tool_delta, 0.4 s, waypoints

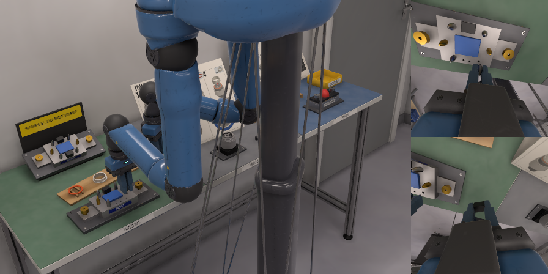R -204 851 1390, 0 100 0, 37 0 93, 25. L -297 887 1246, 0 100 0, 78 0 62, 10. Base. Camera 968, -2 50 87, 100 5 0

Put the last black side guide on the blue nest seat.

R500500500500500500475 L501500508500500500490 B500500500
